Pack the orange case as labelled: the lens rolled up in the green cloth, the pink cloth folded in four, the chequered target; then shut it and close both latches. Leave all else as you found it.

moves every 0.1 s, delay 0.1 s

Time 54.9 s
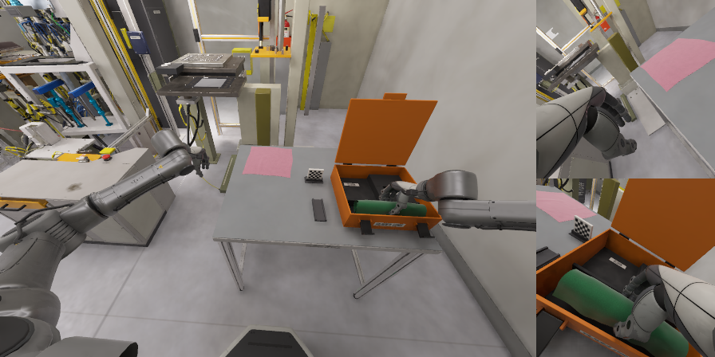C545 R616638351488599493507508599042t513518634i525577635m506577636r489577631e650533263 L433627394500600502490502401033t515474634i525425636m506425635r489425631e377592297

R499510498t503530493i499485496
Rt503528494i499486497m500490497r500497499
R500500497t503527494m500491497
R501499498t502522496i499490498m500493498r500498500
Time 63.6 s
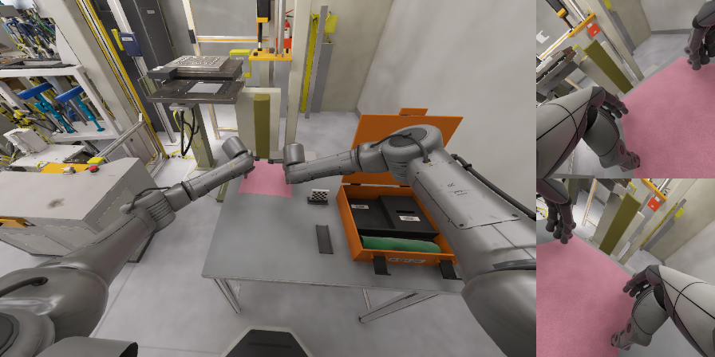C545 R526648408501600502513498599077t511504634i525598636m506598635r489599632e582557326 L479647417500600502487502401077t511496634i525403636m507402635r489402631e422600319

hold
hold
R500504499 L500504499500501500500
R499510499501500501500 L500509499
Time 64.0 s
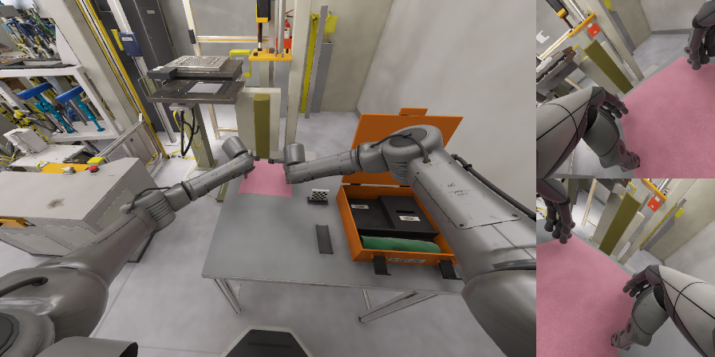C545 R527648408501600502513498599077t511504634i525598636m506598635r489599632e582558326 L479648417500600502487502401077t511496634i525403636m507402635r489402631e422600319

R499512499 L501512498
R500510499t500503500i500499500m500498500r500499500 L501511498t501496500i500501500m500502500r500501500
R501505500t501504500i500496500m500496500r500496500 L501506500i500504500m500505500r500504500
R501502501t501506500i500494500m500495500r500494500 L500502501t501494501r500505500
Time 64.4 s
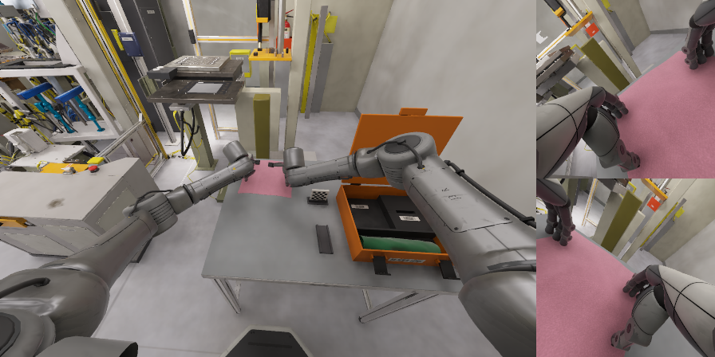C545 R526653409500600502513498599076t511504634i525597636m506597635r489598632e581562326 L479652417500600502486502401076t511495633i525403636m507402635r489402631e423602319

R501502503t501506500i500496500m500495500 L500501503t501493501i500504500m500505500r500505500
R501502504t501508501i500495500m500494500r500495500 L500501504t501491501i500505500m500506500r500506500
R502501504t500503501i500496500m500492500r500495500 L501501504t502488500i500508500m500508500
R502501504501501500500i500495500r500494500 L500501503i500505500r500506500
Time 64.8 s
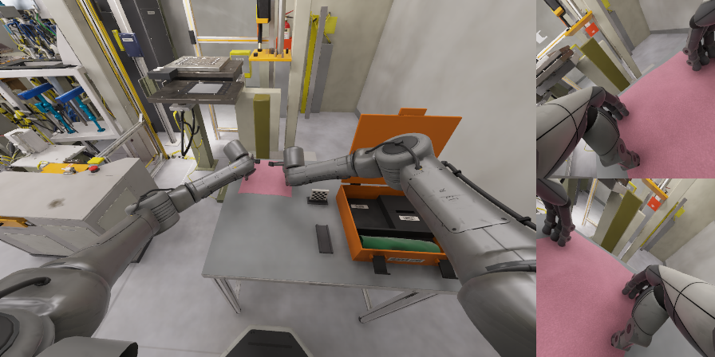C545 R527653411500600502513498599070t511504634i525590636m506591635r489591632e580562326 L480652419500600501486501401068t511494634i525410636m507408635r489410631e424601320

R501501504t500501500i500493500m500493500r500493500 L500500503t502489500i500506500m500508500r500507500
R501501503t500501500i500491500m500494500r500491500 L501500503t502489500i500506500m500509500
R501501503t500501500i500489500m500492500r500490500 L501500504t502489500i500509500m500511500r500507500
R500501503i500488500m500491500r500494500 L501500504t502489500i500510500m500511500r500506500
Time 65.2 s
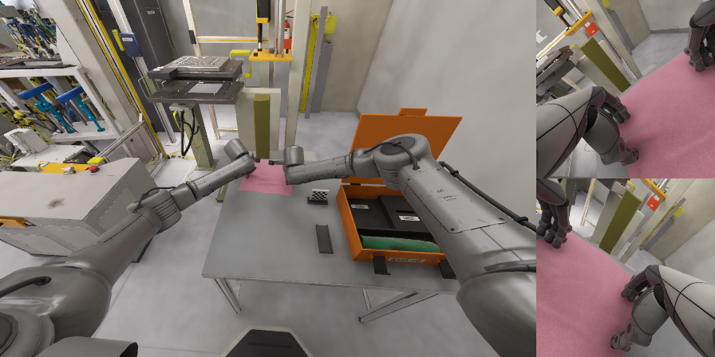C545 R527652412500600502514498599065t511501634i525583636m506583635r489581632e579563326 L480652420500600501486501401051t513486634i525418636m507418636r489417631e426600321

R500501503i500487499m500490500r500494500 L501500504t502489500i500510500m500511500r500508500
R500501502i500498499m500490500r500493500 L500501503t502488500i500506500m500505500r500509500
R500501501m500489500r500491500 L500501503t502488500i500506500m500505500r500510500
R501500502t501511501i499494499m500500499r500495500 L500501503t502486500i500506500m500506500r500506500
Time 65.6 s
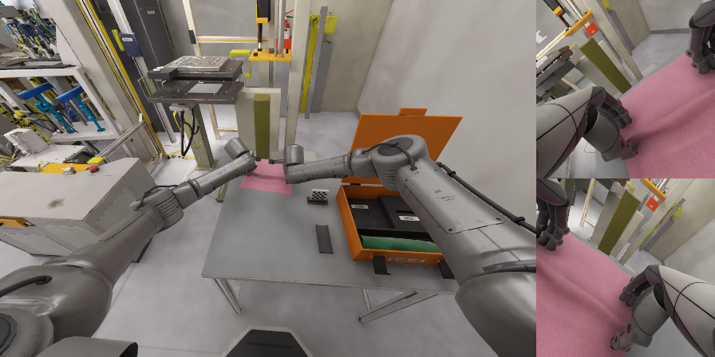C545 R527652414500600503514497599055t511501634i525575635m506571635r489572632e578563326 L480652422500600501486501401033t514479635i525429636m507429636r489428632e427599322

Rt502528499i498484497m500498498r500497500 Lt502486500i500506500r500506500
Rt503543494i498477493m500494496 Lt502489499m500504500
Rt504545490i498479492m500489496r500497500 L500502501
Rt499496501i501509504m500503502 Lt502491499
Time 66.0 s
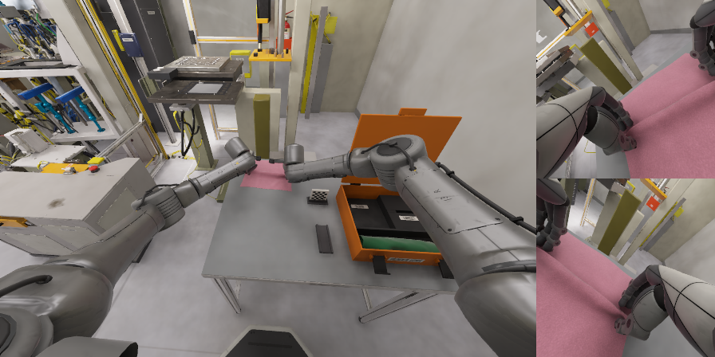C545 R527653415500600503514498599010t516534631i523556630m506564632r489567632e578563327 L480652423500600501486501401019t515471636i525435636m507436636r489435632e428599322

R500499500t497485504m500504504 Lt502489498
Rt498495503i501509504m500504503r500498500 Lt502487498
Rt501518495i499491497m500495498r500497500 Lt502487497
Rt504534488i498481493m500489496r500496500 Lt502490499i500504500m500503500r500503500
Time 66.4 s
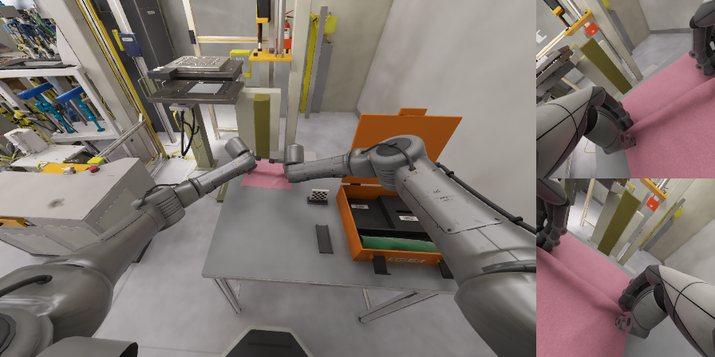C545 R527652415500600503514497599019t515530633i524566635m506566635r489564632e578564326 L480652423500600501486501401014t516467635i525436636m507436636r489436632e428599322

Rt502526491i499486495m500491497r500496500 Li500506500m500506500r500506500
Rt500512496i499492497m500495499 L500500499t501494500i500506500m500506500
Rt500510497r500497500 Lt501492499i500507499m500506499r500506500
Rt500509497i499491497r500497500 Lt501491499i500507499m500506499r500506500
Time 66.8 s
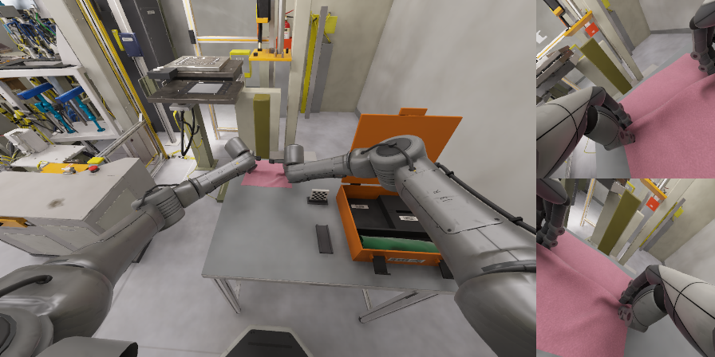C545 R527653415500600503514497599000t518545630i524560634m507559633r489560632e578564326 L480652423500600501486501401003t516462636i525442636m507442636r489441632e428599322

R501498499t500508497m499496499r500497500e496498501 L499500499t502491499i500506499m500506500r500506500
Rt500507498i499491498r500497499 Lt502490499
R500498499t500507498 L499500499500500500500t502490497m500502499
R500496499t500508497r500498500 L499498499t502482494i497509497m499505497
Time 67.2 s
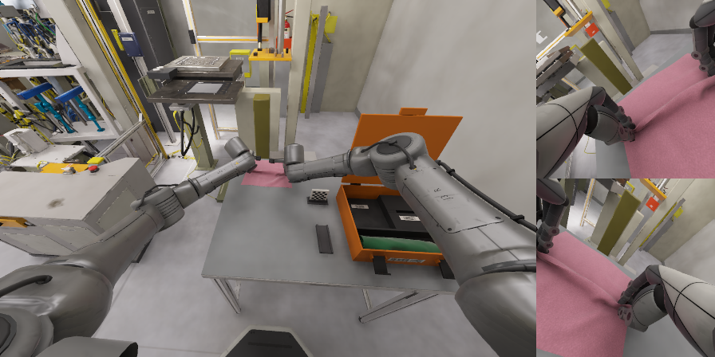C545 R527652415500600503514497599000t518545631i524559635m506558633r489556631e577562326 L480651423500600501486501401000t517459637i526445636m507446637r489448632e428599322

R500489499t500509497i499491497m500497500 L499491499t503475491i496513495m499507496r500501500
R501483499t500509497 L499483498t503475491m499508496
R502480498t500509497m500497499r500499500 L500479498t503475492
R502482498t500510497i498491497m500496499r500498500 L501482499t503475491
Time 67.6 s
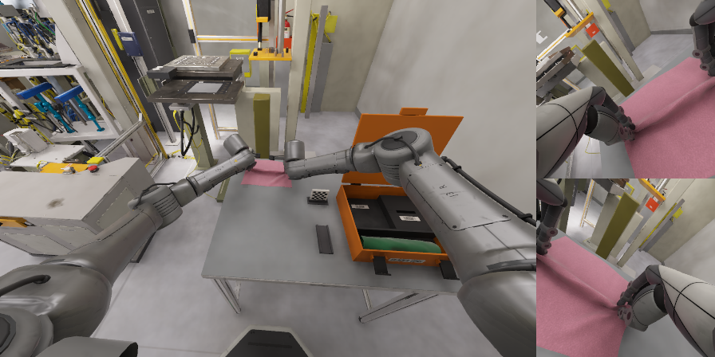C545 R527647414500600503514497599000t518544632i525558635m506557634r489555632e579559326 L480647422500600501486501401000t517458636i525445636m506447636r489449632e426598321

R501490498t500510497 L501490500t503475491
R500497499t500510497 Lt503476491
Rt500511496i498490496m500496498r500499500 Lt503476491
Rt500511496 Lt503476491
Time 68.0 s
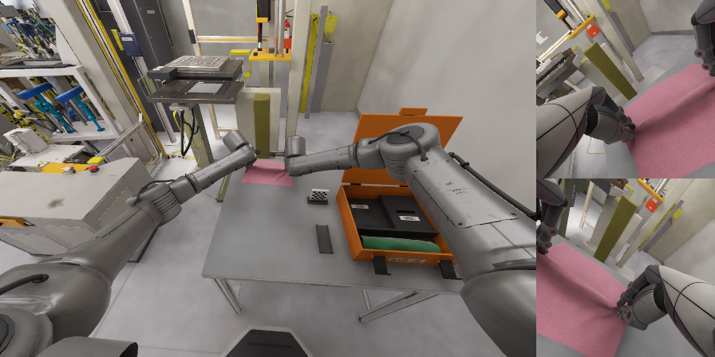C545 R528644414500600503514497599000t518544632i525558635m506556635r489553632e580557326 L480644423500600501486501401000t517458636i525445636m506447636r489449632e426596323

Rt500511496 Lt503476491
Rt500511496 Lt503476491
Rt500511496 Lt503476491
R500499498t500511496 Lt503476491
Rt500511496 Lt503476491
Rt500511496 Lt503476491
Rt500511496 Lt503476491
R501498498t500511496 L500498498t503476491
R500492497t500511496 L499492497t503476491
